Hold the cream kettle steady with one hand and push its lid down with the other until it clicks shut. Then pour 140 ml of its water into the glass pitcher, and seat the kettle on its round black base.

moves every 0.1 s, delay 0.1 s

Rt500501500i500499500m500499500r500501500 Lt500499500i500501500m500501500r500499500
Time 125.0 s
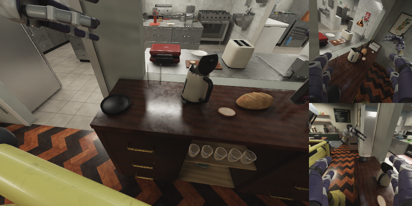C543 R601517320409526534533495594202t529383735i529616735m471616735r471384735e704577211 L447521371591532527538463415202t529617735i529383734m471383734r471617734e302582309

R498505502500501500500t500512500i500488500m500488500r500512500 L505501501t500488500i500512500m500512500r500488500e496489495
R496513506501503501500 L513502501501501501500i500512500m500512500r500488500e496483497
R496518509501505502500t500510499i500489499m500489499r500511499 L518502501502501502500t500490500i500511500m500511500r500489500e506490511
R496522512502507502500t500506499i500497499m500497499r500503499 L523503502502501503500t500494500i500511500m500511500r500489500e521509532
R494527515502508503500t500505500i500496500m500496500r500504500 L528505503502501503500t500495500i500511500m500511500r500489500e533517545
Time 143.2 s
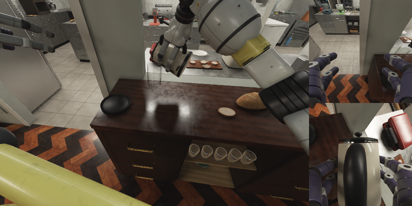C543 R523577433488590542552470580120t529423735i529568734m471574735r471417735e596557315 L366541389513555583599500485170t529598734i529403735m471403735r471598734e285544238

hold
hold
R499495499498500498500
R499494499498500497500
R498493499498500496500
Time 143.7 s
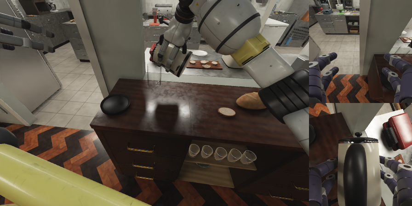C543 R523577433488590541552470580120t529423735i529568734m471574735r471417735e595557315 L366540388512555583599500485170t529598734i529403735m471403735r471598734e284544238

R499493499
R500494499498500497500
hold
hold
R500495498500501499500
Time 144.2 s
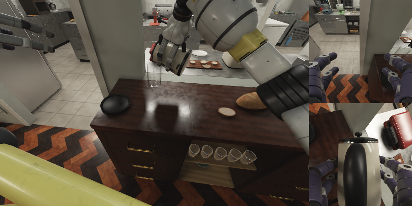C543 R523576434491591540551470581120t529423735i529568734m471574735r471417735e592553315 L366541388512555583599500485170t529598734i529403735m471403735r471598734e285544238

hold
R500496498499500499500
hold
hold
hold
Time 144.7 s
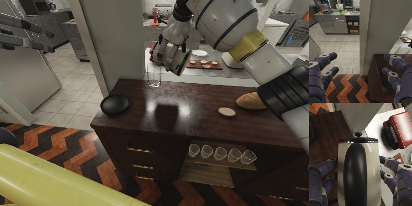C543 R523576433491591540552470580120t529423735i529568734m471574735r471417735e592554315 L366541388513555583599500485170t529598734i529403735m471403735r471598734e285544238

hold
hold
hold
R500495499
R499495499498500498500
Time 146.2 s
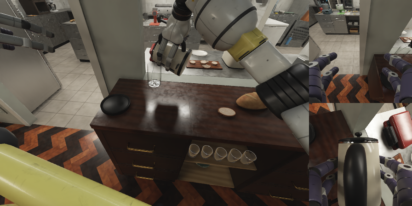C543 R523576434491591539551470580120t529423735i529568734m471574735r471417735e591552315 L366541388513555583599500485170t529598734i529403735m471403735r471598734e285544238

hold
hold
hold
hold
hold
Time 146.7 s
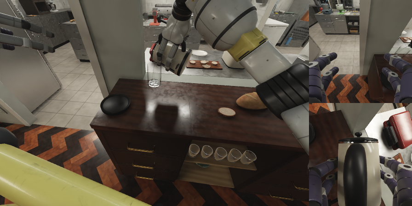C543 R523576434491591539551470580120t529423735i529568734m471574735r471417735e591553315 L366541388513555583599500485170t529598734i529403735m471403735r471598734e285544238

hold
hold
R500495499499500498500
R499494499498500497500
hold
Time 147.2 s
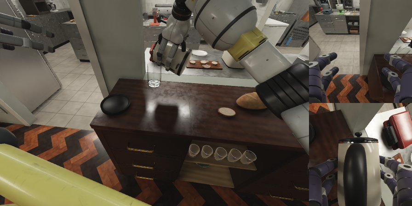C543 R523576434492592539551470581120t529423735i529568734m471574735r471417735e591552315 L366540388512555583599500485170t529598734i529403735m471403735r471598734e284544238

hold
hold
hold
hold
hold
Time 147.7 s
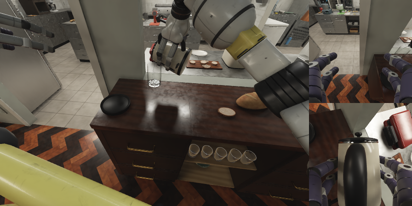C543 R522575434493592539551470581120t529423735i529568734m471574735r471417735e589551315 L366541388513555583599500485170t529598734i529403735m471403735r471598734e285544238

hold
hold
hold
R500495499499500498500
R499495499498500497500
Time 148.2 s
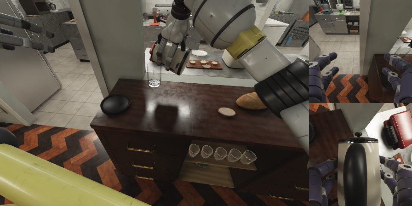C543 R522575434493592539551470581120t529423735i529568734m471574735r471417735e589551315 L366541388513555583599500485170t529598734i529403735m471403735r471598734e285544238

hold
hold
hold
hold
hold
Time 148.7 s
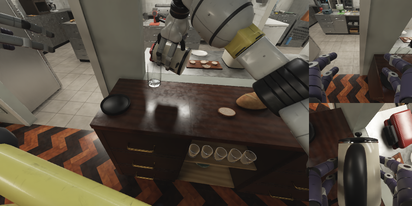C543 R522575434495592538550470581120t529423735i529568734m471574735r471417735e587549315 L366541388513555583599500485170t529598734i529403735m471403735r471598734e284544238

hold
hold
hold
R499495498
hold
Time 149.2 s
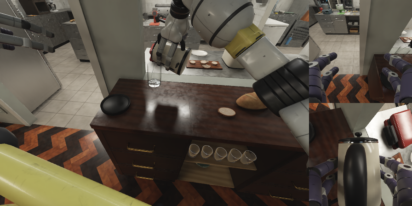C543 R522575434494592538550470581120t529423735i529568734m471574735r471417735e587550315 L366541388513555583599500485170t529598734i529403735m471403735r471598734e285544238

hold
hold
hold
hold
hold
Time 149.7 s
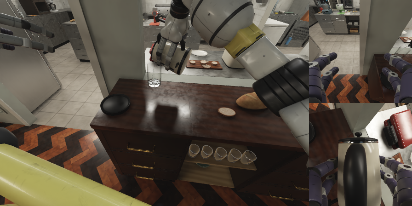C543 R522575434494592538550470581120t529423735i529568734m471574735r471417735e587549315 L366541388513555583599500485170t529598734i529403735m471403735r471598734e285544238

hold
hold
hold
hold
hold
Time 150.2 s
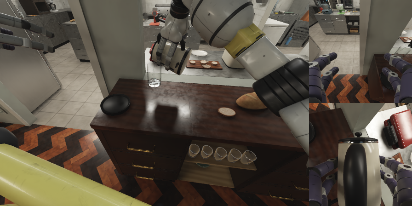C543 R522575434494592538550470581120t529423735i529568734m471574735r471417735e587549315 L366541388513555583599500485170t529598734i529403735m471403735r471598734e285544238

hold
hold
hold
hold
hold
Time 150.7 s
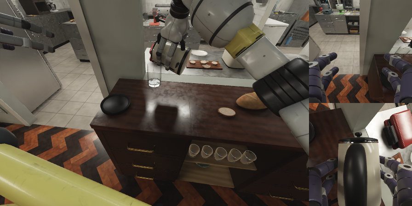C543 R522575434494592538550470581120t529423735i529568734m471574735r471417735e587549315 L366541388513555583599500485170t529598734i529403735m471403735r471598734e285544238

hold
hold
hold
hold
hold
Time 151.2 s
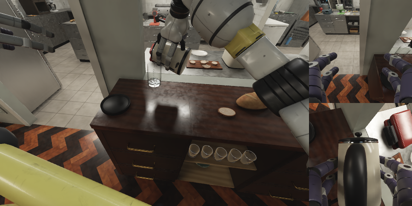C543 R522575434494592538550470581120t529423735i529568734m471574735r471417735e587549315 L366541388513555583599500485170t529598734i529403735m471403735r471598734e285544238

R501497499
R502500498501500502500
R504503496503500506500
R507505496503500508500
R507505497503499508500
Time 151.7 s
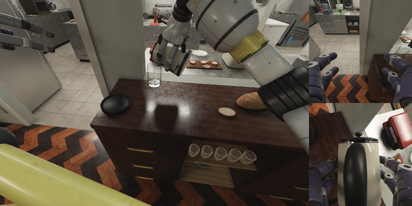C543 R523577433489590542553469579120t529423735i529568734m471574735r471417735e593554315 L366541389513554583599500485170t529598734i529403735m471403735r471598734e285544238

R504503497502499507500e523528497 L499500499500499500500
R504501496501499506500e518524497 Le500499501
R503499498500500504500e511512498 Le500499501
Re503499499
hold
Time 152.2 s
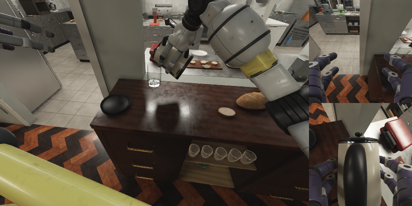C543 R524579432477585548556471578120t529423735i529568734m471574735r471417735e606568313 L366540388512554583599500485170t529598734i529403735m471403735r471598734e284544238

hold
hold
R501496498498500498500
hold
R499496499
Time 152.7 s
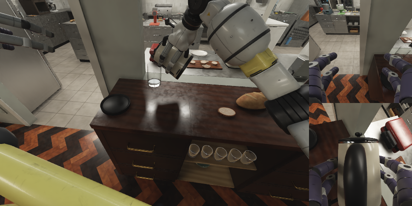C543 R524579432478585547556471578120t529423735i529568734m471574735r471417735e606568313 L366540388512554583599500486170t529598734i529403735m471403735r471598734e285544238

hold
hold
hold
hold
hold
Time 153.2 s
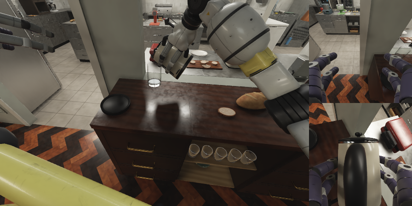C543 R524579432478586547556472578120t529423735i529568734m471574735r471417735e605567313 L366540388512554583599500486170t529598734i529403735m471403735r471598734e285544238

hold
hold
hold
hold
hold
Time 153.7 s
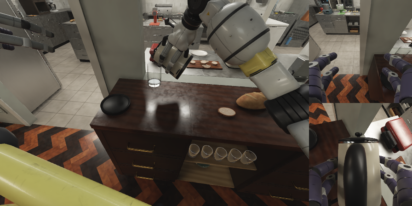C543 R524579432478586547556471578120t529423735i529568734m471574735r471417735e605567313 L366540388512554583599500486170t529598734i529403735m471403735r471598734e285544238

hold
hold
hold
hold
hold
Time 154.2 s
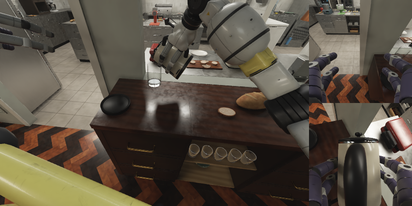C543 R524579432478586547556471578120t529423735i529568734m471574735r471417735e605567313 L366540388512554583599500486170t529598734i529403735m471403735r471598734e285544238

hold
hold
hold
hold
hold
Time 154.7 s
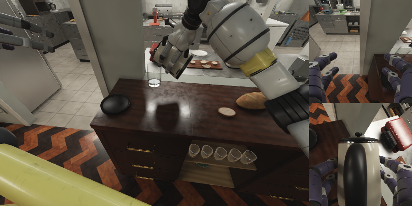C543 R524579432478586547556471578120t529423735i529568734m471574735r471417735e605567313 L366540388512554583599500486170t529598734i529403735m471403735r471598734e285544238

R497490496501500503500
R494484494503499508500
R492480492505499512500
R490479491505499515500
R488478491505498516500
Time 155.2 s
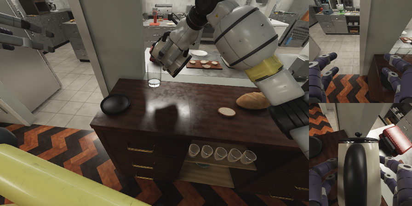C543 R520573431466578553559474576120t529423735i529568734m471574735r471417735e610573312 L366540388512554583599500485170t529598734i529403735m471403735r471598734e284544238

R487477491505498516500 L500500500
R484478489506498516500
R481480488506499516500e503538491
R476483486506499515500e497540491
R469484484506498515500e493539491
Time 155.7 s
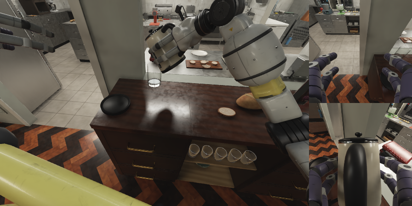C543 R511561426443555561565485574120t529423735i529568734m471574735r471417735e616591308 L366540388512554583599500485170t529598734i529403735m471403735r471598734e285544238

R462486480507498515500e489539491
R457490478506498514500e485540490
R454494477506498513500
R451496477506498512500
R452499477505498510500
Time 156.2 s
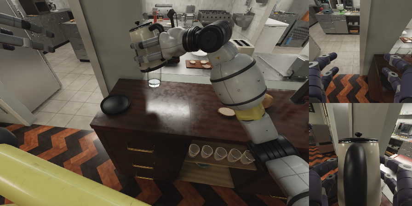C543 R487556415430528565566493575120t529423734i529568734m471574734r471417735e608613303 L366541388512555583599500486170t529598734i529403735m471403735r471598734e285544238

R452502476505498509500e468537487
R453506476505499509500e465540484
R452510477504499509500
R454516478504498508500
R456521479504498508500
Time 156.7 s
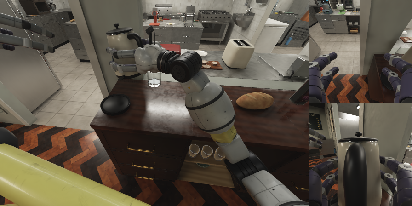C543 R461559403425507566566497575120t529423734i529568734m471574734r471417735e590634295 L366541388512555583599500486170t529598734i529403735m471403735r471598734e285544238

R461531481503499507500e471541469
R467537483503499505500e476539467
R474543487501499503500e487534469
R481547490500499502500e495528473
R487550493e504524476
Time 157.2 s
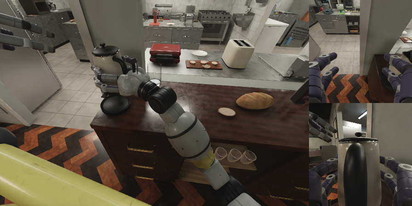C543 R442578394425494566566500575120t529423734i529568734m471574734r471417735e575655279 L366541388512555583599500486170t529598734i529403735m471403735r471598734e285544238

R493547497e508518480
R495539498
R496528498
R499513499
R500503499
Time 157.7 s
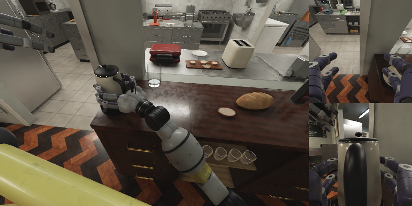C543 R439600393425493565566500576120t529423734i529568734m471574734r471417735e576665268 L366541388512555583599500486170t529598734i529403735m471403735r471598734e285544238

hold
hold
hold
hold
R500497500
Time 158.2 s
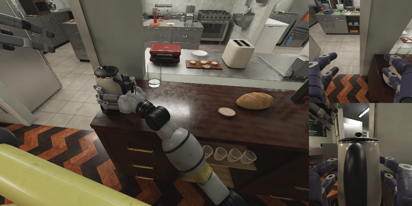C543 R439601392424494565565500576120t529423734i529568734m471574734r471417735e577665268 L366541388512554583599500486170t529598734i529403735m471403735r471598734e285544238

hold
R500497500500500500500
hold
hold
R500502499
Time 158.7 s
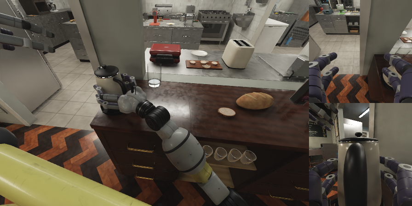C543 R439600392424494565565500576120t529423734i529568734m471574734r471417735e577665268 L366541388512554583599500486170t529598734i529403735m471403735r471598734e285544238

R499506498
R499508498
R500507499
R500507500
R500506500
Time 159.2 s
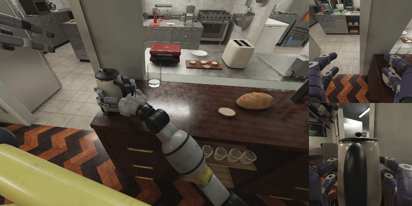C543 R438605392424493565565500576120t529423734i529568734m471574734r471417735e577666266 L366541389512554583599500486170t529598734i529403735m471403735r471598734e285544238

R500503500
R501501500
hold
hold
R501502500500500500500t500520499i500470496m500469497r500532499
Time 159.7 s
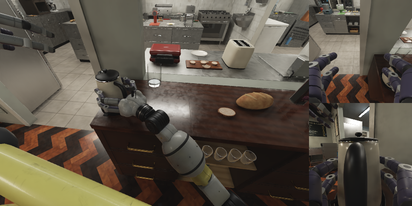C543 R438606392424494565565500576120t529423734i529568734m471574734r471417735e578667266 L366541389512554583599500486170t529598734i529403735m471403735r471598734e285544238

Rt500507500i500490500m500489500r500511501
R501502500500500500500t500499500i500501500m500501500r500499500
Rt500497500i500503500m500503500r500497500
R500502500t500495500i500505500m500505500r500496500
Rt500482500i500525500m500518500r500484500
